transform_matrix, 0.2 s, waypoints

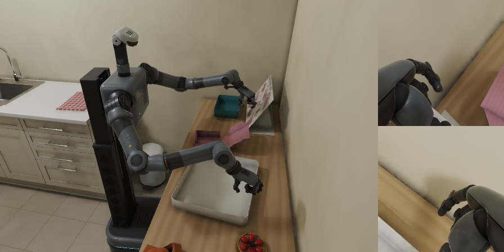R 682 -442 1018, 5 0 -100, 99 -10 5, 44, tips 17 5 120, 27 88 121, 6 44 75, -13 40 66. L 725 240 1059, 13 -7 -99, -87 47 -15, 28, tips 17 -15 108, 27 -77 109, 6 -44 75, -13 -40 67. Base. Camera 550 -1271 1851, -11 84 -53, 99 12 -3
right matrix: 0.105 0.993 0.049 0.682 0.995 -0.104 -0.004 -0.442 0.001 0.050 -0.999 1.018; gripper: 0.044; thumb: 0.017 0.005 0.120; index: 0.027 0.088 0.121; middle: 0.006 0.044 0.075; ring: -0.013 0.040 0.066
left matrix: -0.479 -0.867 0.133 0.725 -0.878 0.474 -0.073 0.240 0.000 -0.152 -0.988 1.059; gripper: 0.028; thumb: 0.017 -0.015 0.108; index: 0.027 -0.077 0.109; middle: 0.006 -0.044 0.075; ring: -0.013 -0.040 0.067
base: 0.000 0.000 0.000

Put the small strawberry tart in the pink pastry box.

right matrix: 0.181 0.982 0.051 0.671 0.983 -0.180 -0.018 -0.501 -0.008 0.053 -0.999 1.018; gripper: 0.045; thumb: 0.017 0.004 0.120; index: 0.028 0.088 0.121; middle: 0.006 0.043 0.075
left matrix: -0.479 -0.868 0.133 0.725 -0.878 0.474 -0.072 0.240 -0.001 -0.151 -0.988 1.059; thumb: 0.017 -0.015 0.109; index: 0.026 -0.077 0.109; ring: -0.013 -0.040 0.066
